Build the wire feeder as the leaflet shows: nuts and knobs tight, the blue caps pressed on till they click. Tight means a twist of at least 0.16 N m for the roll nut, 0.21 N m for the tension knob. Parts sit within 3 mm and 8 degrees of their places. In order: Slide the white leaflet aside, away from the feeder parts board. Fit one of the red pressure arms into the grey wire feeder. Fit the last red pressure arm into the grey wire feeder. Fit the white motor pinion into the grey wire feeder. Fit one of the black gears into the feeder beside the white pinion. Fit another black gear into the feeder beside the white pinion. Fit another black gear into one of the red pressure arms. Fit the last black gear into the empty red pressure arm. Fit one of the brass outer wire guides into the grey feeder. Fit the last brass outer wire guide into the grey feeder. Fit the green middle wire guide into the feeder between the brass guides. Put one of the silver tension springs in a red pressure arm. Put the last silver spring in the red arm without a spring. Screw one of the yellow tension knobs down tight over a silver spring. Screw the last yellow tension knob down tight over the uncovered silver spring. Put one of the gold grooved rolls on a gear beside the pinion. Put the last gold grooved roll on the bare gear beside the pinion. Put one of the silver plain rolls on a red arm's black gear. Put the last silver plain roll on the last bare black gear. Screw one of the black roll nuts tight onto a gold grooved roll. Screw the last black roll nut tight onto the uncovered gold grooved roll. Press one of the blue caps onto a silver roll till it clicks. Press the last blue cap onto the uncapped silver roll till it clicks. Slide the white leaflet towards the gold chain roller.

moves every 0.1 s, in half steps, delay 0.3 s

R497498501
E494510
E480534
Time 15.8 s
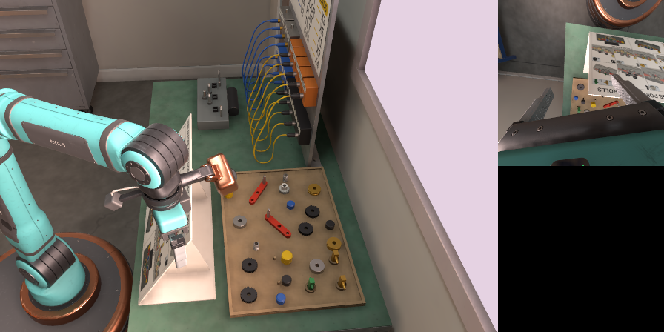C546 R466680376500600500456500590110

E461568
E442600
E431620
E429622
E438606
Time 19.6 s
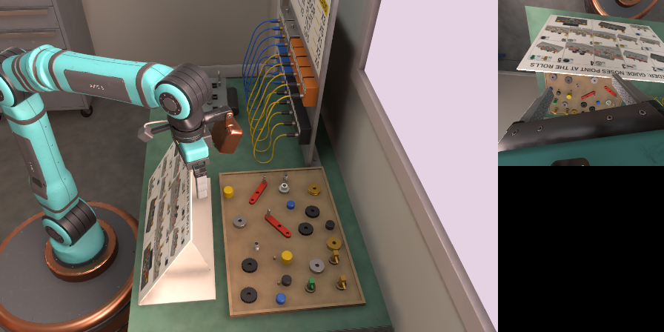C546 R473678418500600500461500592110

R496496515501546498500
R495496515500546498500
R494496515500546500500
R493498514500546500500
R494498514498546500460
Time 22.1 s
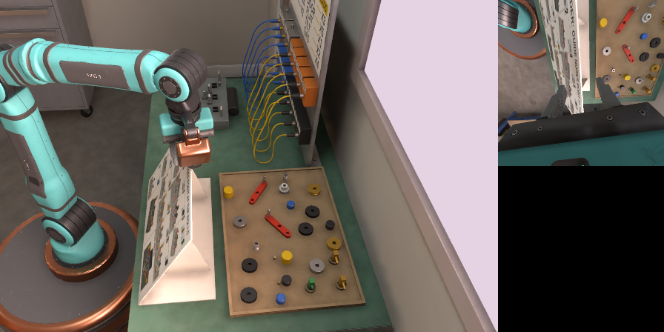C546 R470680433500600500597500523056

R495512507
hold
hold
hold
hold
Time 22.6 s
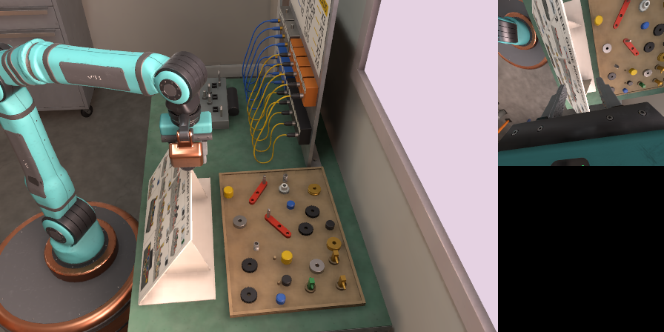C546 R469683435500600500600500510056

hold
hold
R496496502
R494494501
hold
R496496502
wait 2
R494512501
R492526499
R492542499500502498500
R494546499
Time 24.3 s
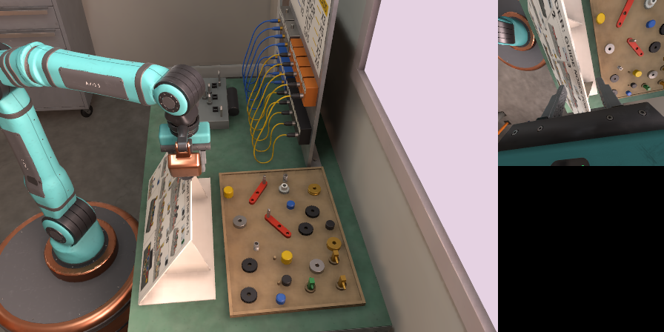C546 R468691435500600501600500509056

hold
R498496502500500500460
R498496502500500500460
R496498502500500500467
R496498500
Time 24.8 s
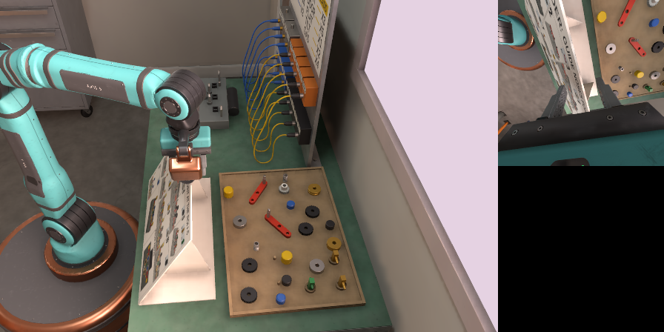C546 R468693435500600500600500509056

hold
hold
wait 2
R497498490
R496498478
R494498459
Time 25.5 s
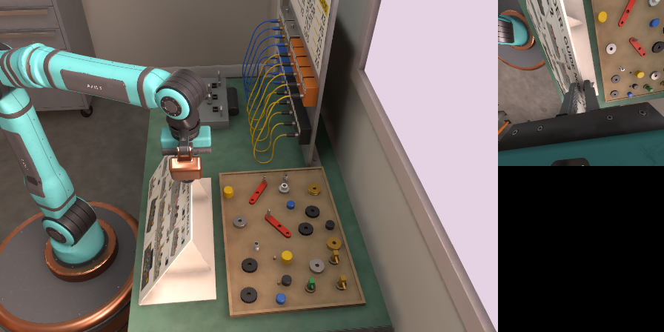C546 R468693435499600500600501509014

R493498443
R493498425
R492498413500498498500
R491498405500494498500
R489498401500488498500
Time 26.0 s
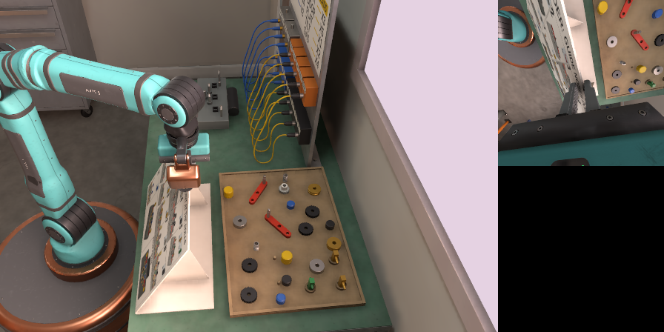C546 R468693427499600500600501509014

R488498402500480498500
R487500406500472498500
R487498415500462498500
R487498424498456498500
R486498434501454498500
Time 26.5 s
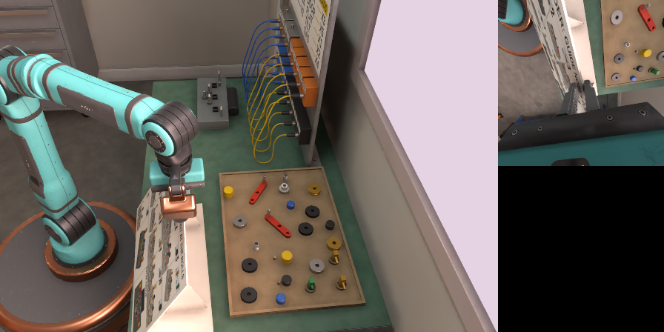C546 R466693406499600500598501517014

R485498444501456498500
R485498453501460498500
R486498461501464498500
R486498469501468498500
R488498475500472500500
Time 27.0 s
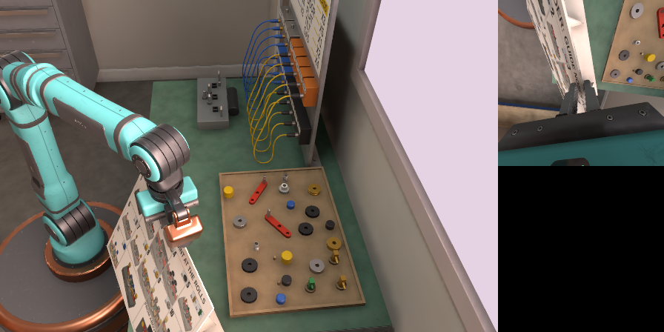C546 R463693390500600500588500548014

R489498482500476500500
R491498485501480498500
R492498488501484498500
R494498492501490499500
R496498496501494499500
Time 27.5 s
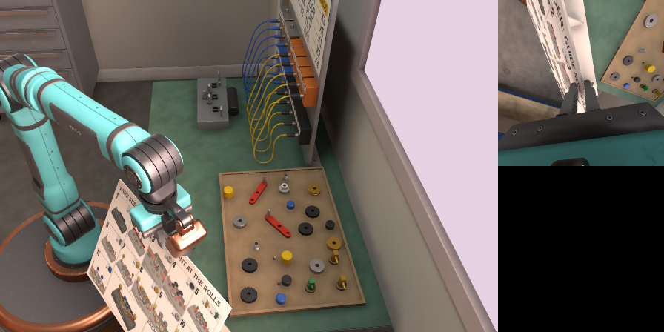C546 R461693384499600499575501567014

hold
hold
hold
R499500501500498500531
hold
hold
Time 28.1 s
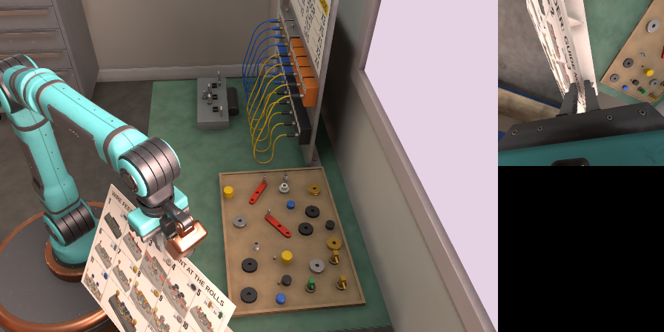C546 R460693382500600500571500571014

hold
R496486501
R496470501
R496444501
R497420500
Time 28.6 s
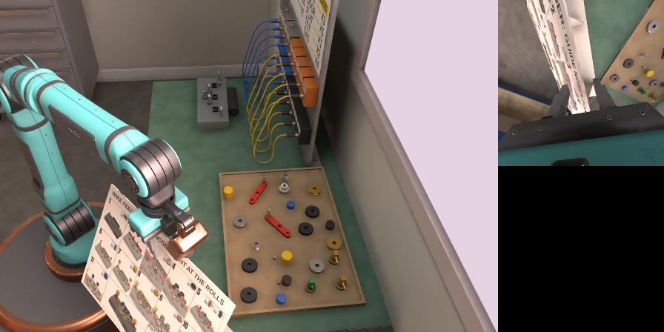C546 R461693382499600500570501571045

R499412504
R504418510
R514444528500504500486
R528476554500512500500
R541510575501522499500
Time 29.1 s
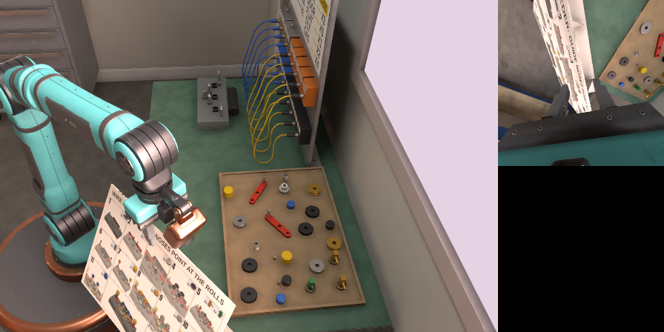C546 R461681382500600500570500571045

R548532588501532499500
R550544591501540499500
R551546593500544500500
R550548592500546500500
R552548592500546500500
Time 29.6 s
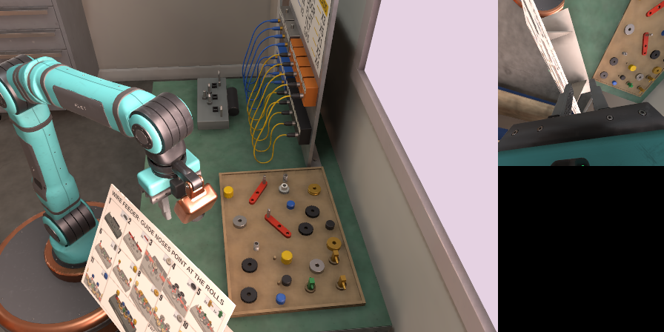C546 R468677394500600500578500563031

R550548591501546498500
R552548592501546498500
R551548592501546498500
R552548593501544498500
R552548591500544498500
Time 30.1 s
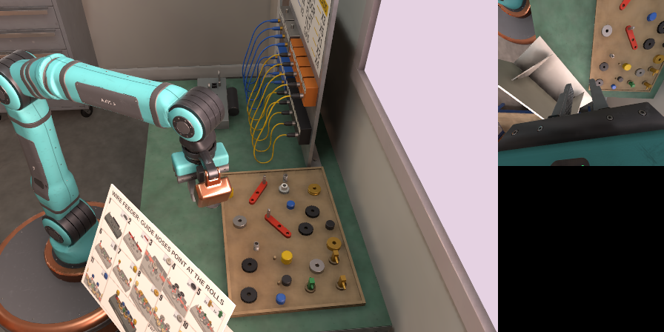C546 R480688414499600500594501533031

R551548591500544498500
R551548591500546500500
R551548591502546500500
R552548592502546500500
R551548591502546498500
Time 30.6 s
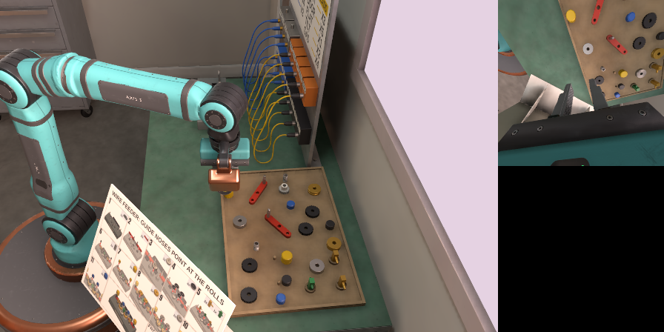C546 R492700434500600499600500499031

R550552591500542498500
R548560588500538500500
R541574574502528499500
R528586549502516499500
R513590525
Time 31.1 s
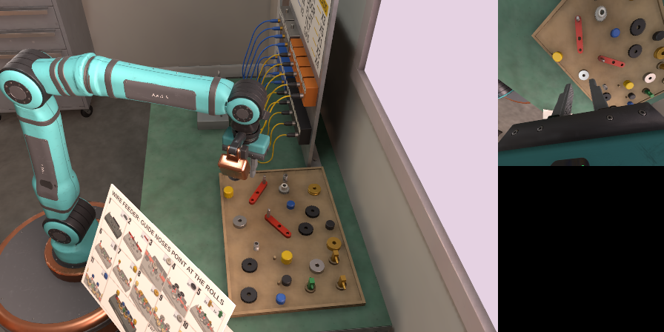C546 R503711454500600499593500464031

R503588510
R497578504
R496560502
R498538501
hold
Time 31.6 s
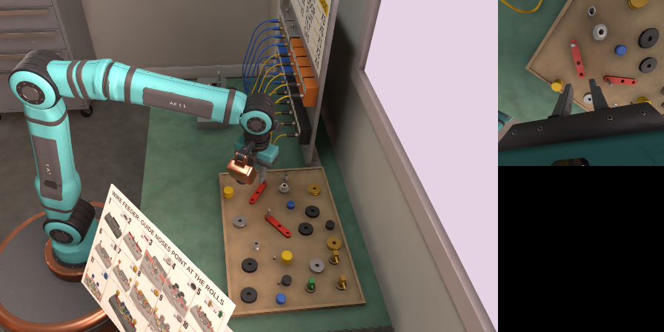C546 R510730465500600500588500453031

R498504501
hold
hold
hold
hold
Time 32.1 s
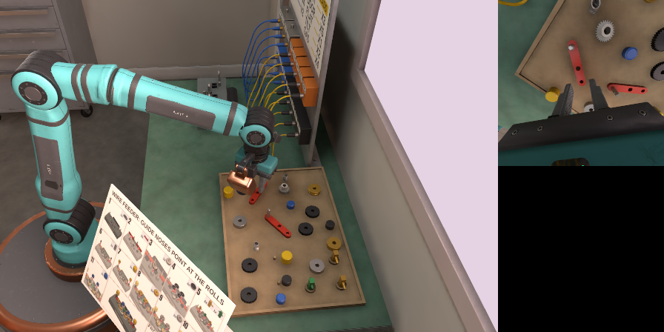C546 R510739465500600500588500453031

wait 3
R498516501
R497536499
R497552499
R497550499
R496540502
R496528502
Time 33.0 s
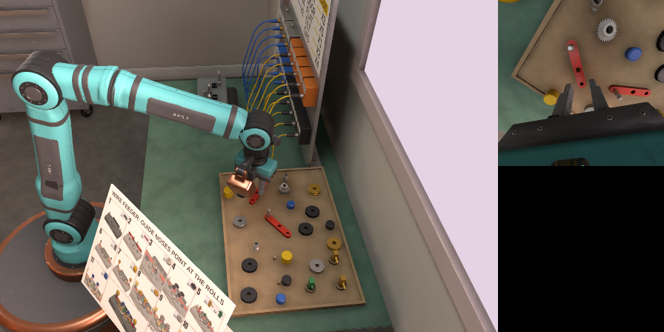C546 R510743465500600500588500453031

R496516502
hold
hold
hold
R498496501500500500469
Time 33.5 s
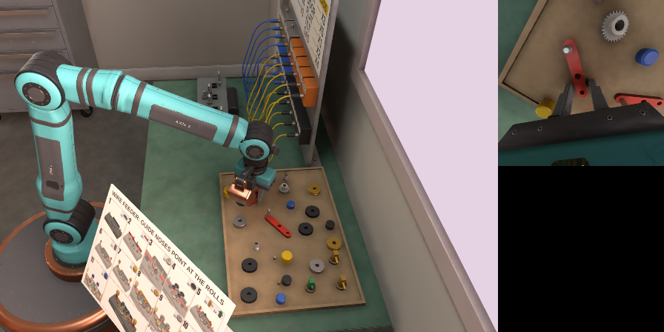C546 R510751465500600500588500453031

hold
hold
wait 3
R498478501
R498458501
R498440501
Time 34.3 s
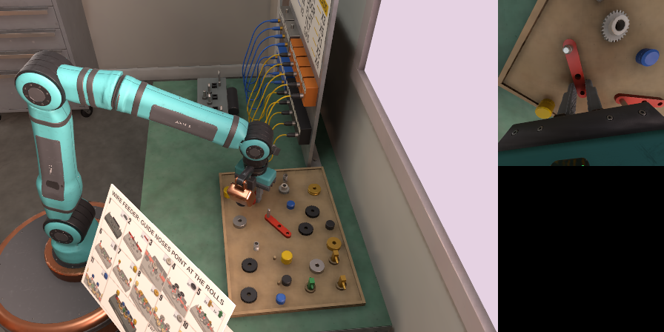C546 R510751465500600500588500453019

R492434502
R475434513500498500500
R455438531500494500500
R436448559500488500500
R427460585500482500500
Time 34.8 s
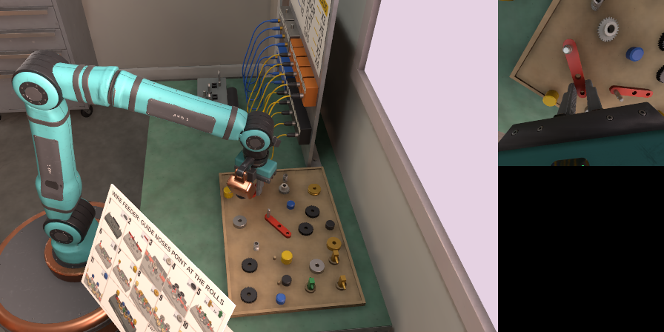C546 R509741465500600500588500453019

R427470605500478500500
R433476617502476499500
R443478623502476499500
R452480627503476501500
R462480631501476502500
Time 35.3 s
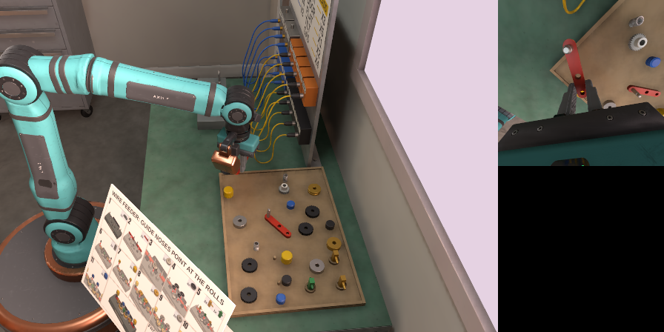C546 R496732481500600499593499463019

R466480633502476501500
R472480633502476500500
R476480634502476500500
R482480635502474500500
R485480635502474500500
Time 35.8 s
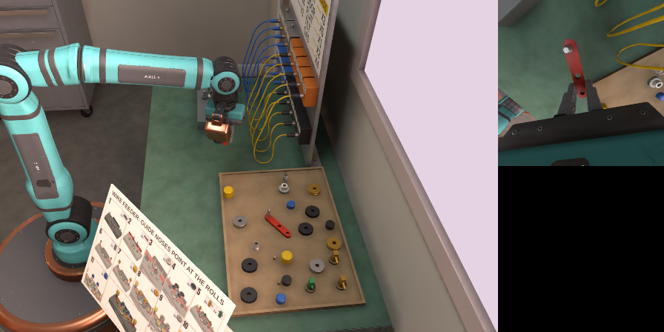C546 R487728509500600499598500481019

R486480636502474500500
R486484633502476502500
R488492622502482502500
R488504604502488500500
R491516574502492500500
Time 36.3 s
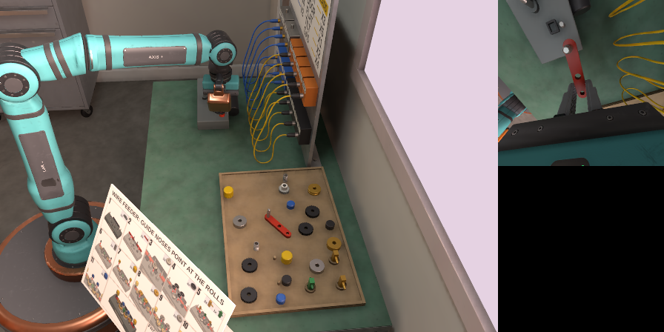C546 R483724538501600499600499500019

R493526544
R499522520
hold
hold
hold
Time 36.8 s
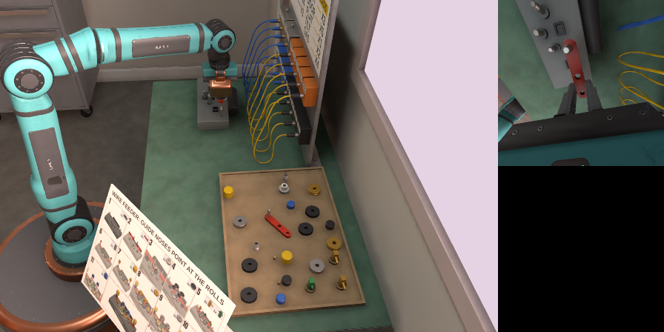C546 R481727557500600500600500508019

hold
hold
R498498498
R500498496
hold
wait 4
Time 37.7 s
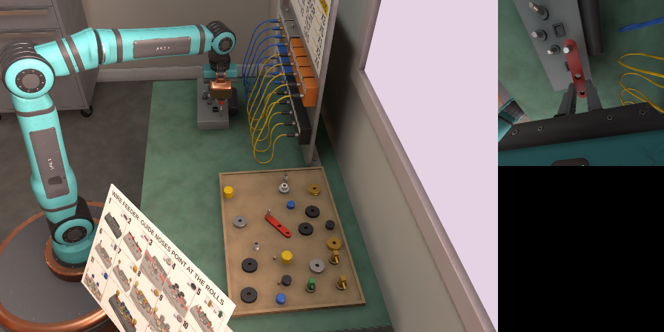C546 R481728557500600500600500508019

hold
R496506500
R496514500
R496520502
R498522500
R498532500
R498542498
R498548500
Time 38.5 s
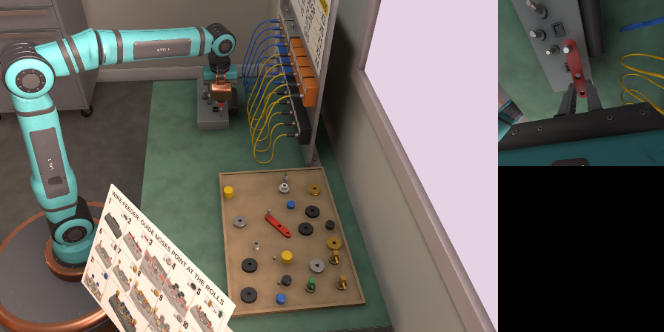C546 R481730557500600500600500508019

R498546500
R498538500
R498526498
hold
hold
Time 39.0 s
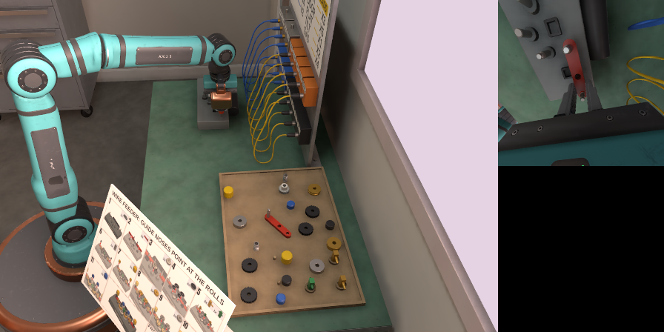C546 R481739557500600500600500508019

R498498500
hold
hold
R498498500500502500510
R498498500500502500508
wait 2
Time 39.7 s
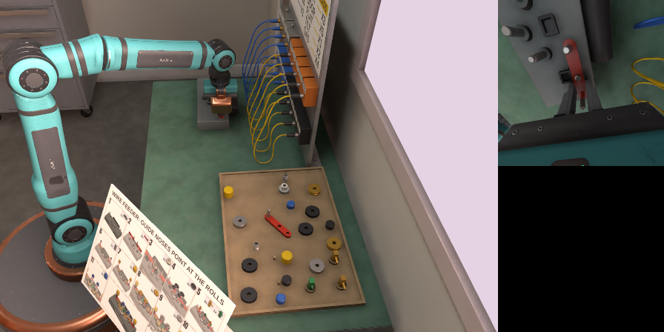C546 R481743557500600500600500508019

R500488498
R500472498
R498448498
R498430496
R500426478500498500505
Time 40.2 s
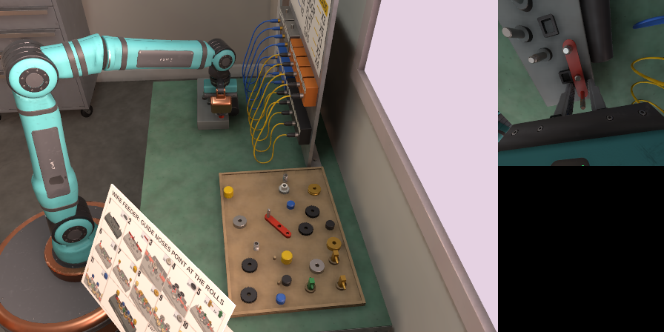C546 R481742557500600500600500507027

R504438448500496500500
R508458414500492500500
R513480387500488500500
R520494373500484500500
R523502370500482500500
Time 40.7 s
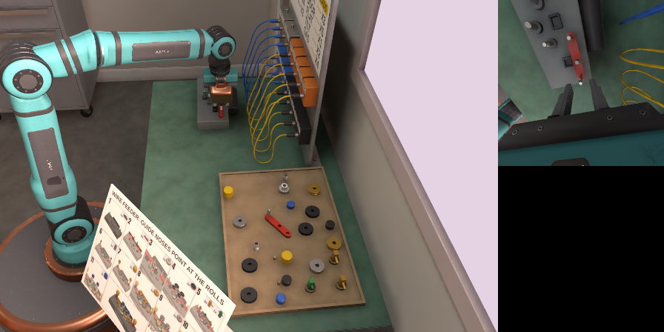C546 R481729552500600500600500509032

R526502370498480498500
R528504371498480498500
R532506372498480500500
R535506370498480500500
R538506372498478499500
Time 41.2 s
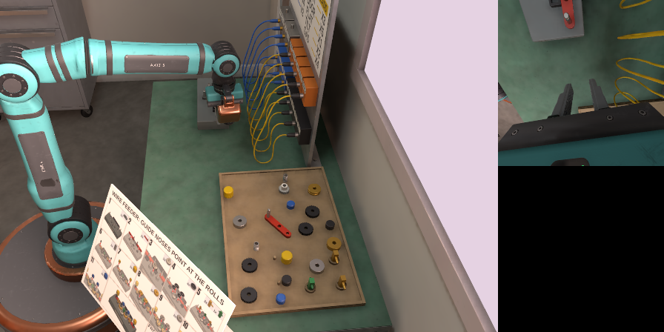C546 R486728525500600501598500521032

R542504373498478499500
R544504376498480499500
R548506377498480499500
R552506379498480499500
R556506380498478499500
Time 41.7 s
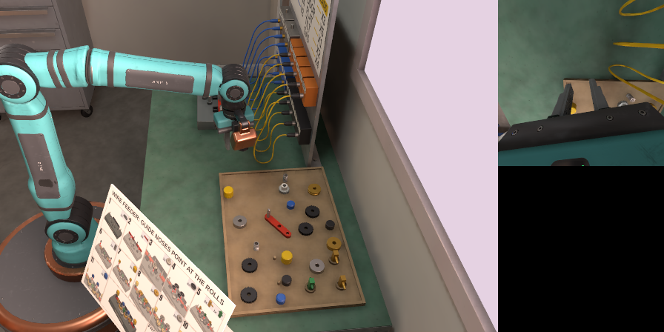C546 R495730497500600501593500537032

R558504381498480499500
R560504382498480499500
R564504384498480499500
R567504386498478499500
R570506388498480499500
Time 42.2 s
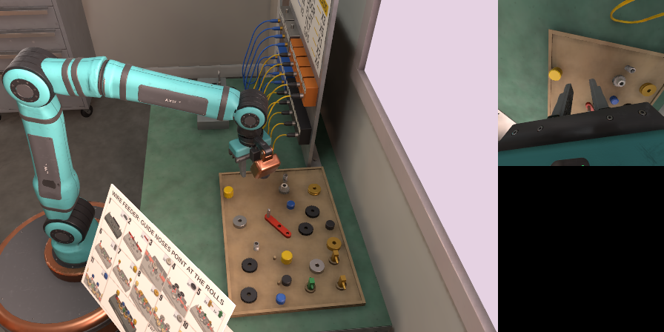C546 R507731470500600501586500551032

R573506392498480499500
R569512402498484499500
R563518415498488499500
R547526435498494499500
R530530460
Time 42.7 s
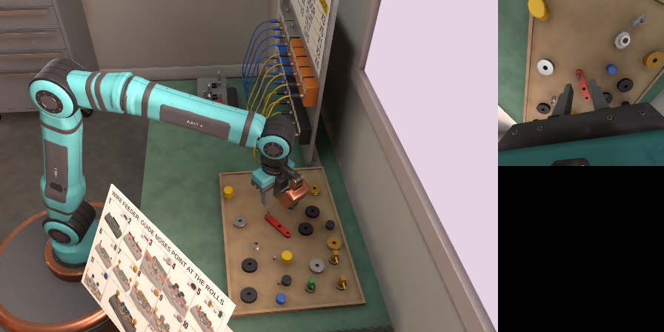C546 R522733446500600501577500564032

R513526479
R504514493
hold
hold
hold
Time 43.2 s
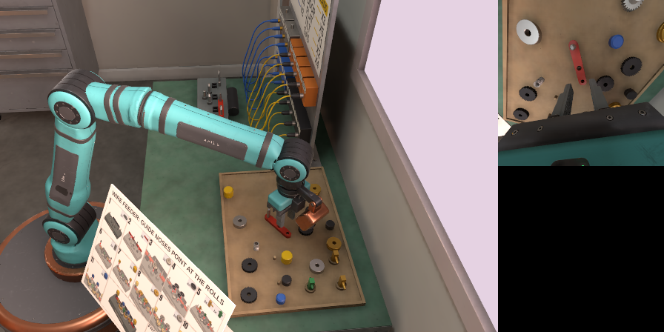C546 R531739434500600500575500567032

hold
hold
R497496503
R496496504
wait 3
R497516500500498500500
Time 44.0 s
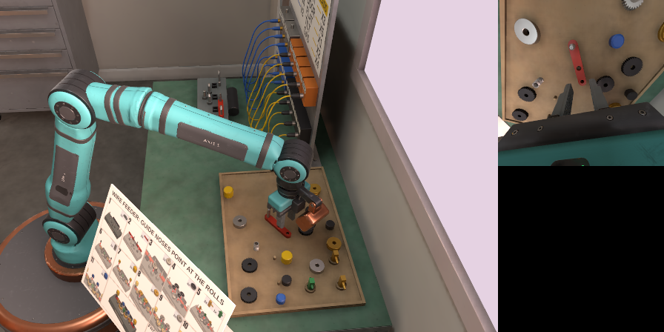C546 R531739434500600500575500566032

R497534500
R500550500
R500550500
R499542501
R497530500
R497514500
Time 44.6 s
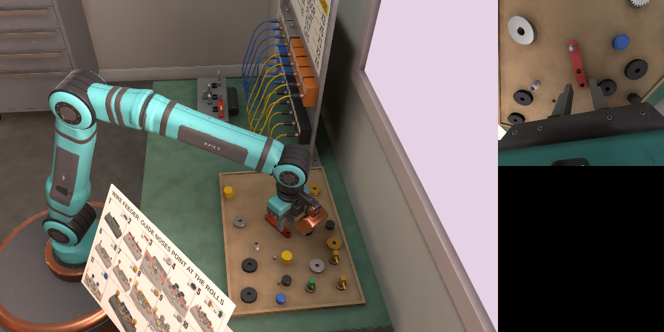C546 R531744434500600500574500567032

R497504500
hold
hold
R499496501500500500469
hold
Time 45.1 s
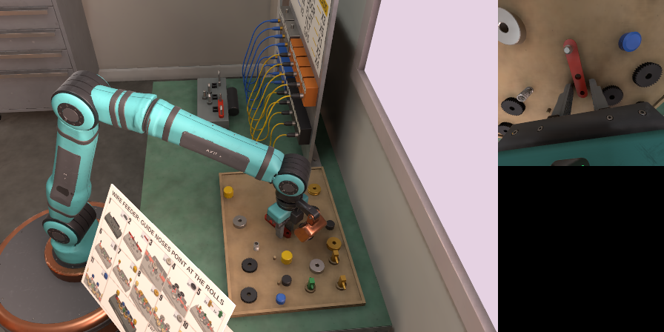C546 R531751434500600500574500567032

hold
hold
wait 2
R497478500
R496458502
R488438508
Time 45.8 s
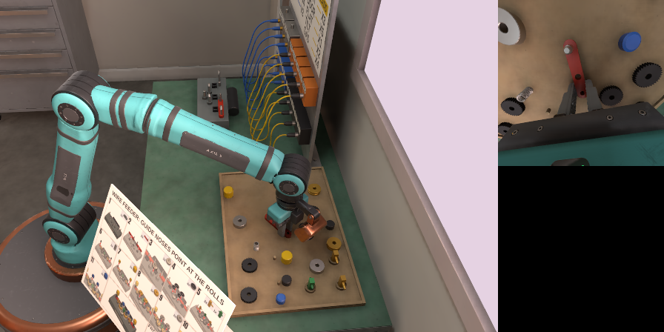C546 R531751434500600500574500567019

R475432518500498500500
R448440539500492500500
R424452560500484500500
R408466575500472500500
R406478581500462500500
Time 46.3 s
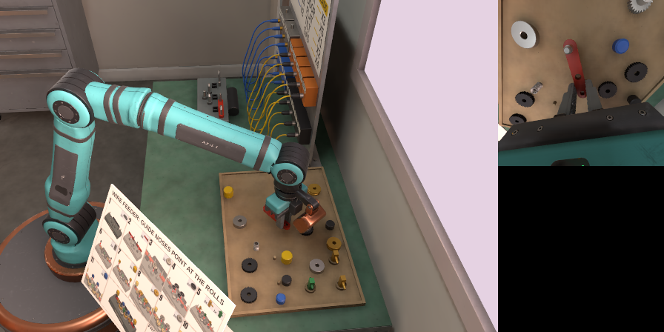C546 R529741436500600500574500568019

R409486582500456500500
R414488581500454500500
R418486582503454500500
R422486584503454501500
R425488586501454502500
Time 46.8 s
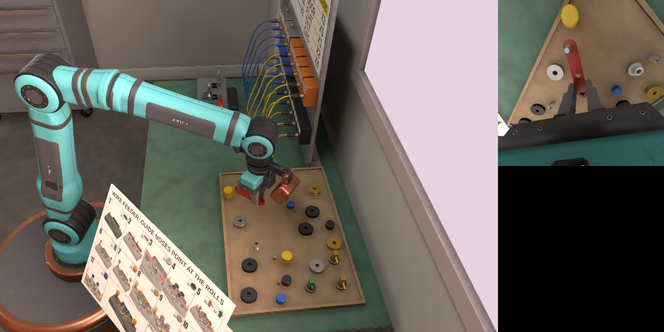C546 R510736453500600499555500584019

R427488590500454500500
R429486590500456500500
R433486592502456499500
R436486594502454502500
R441486598502454502500
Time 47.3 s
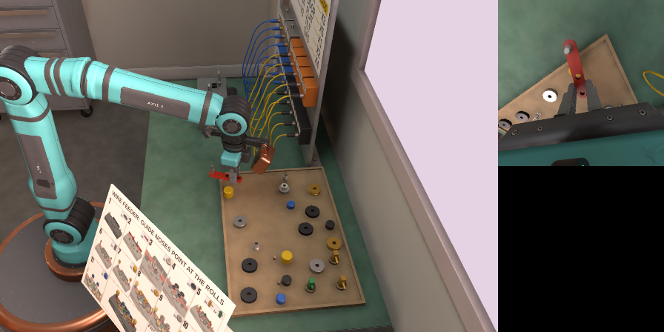C546 R493734471500600499522501598019

R445486599500454500500
R448486601502454500500
R452488602502454500500
R456486604502454500500
R462486606502454500500
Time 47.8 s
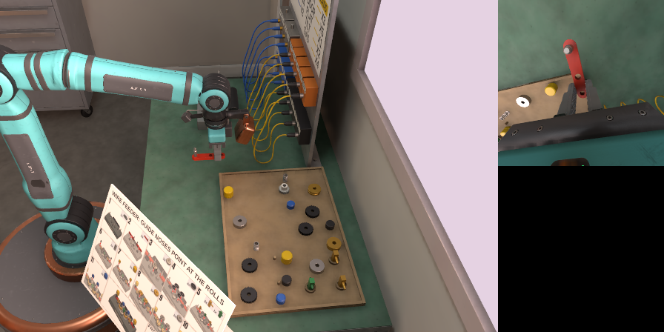C546 R480731492500600499487501599019

R463486608502454501500
R470486608502454501500
R473486611502454501500
R479486613502454501500
R483488611502454501500
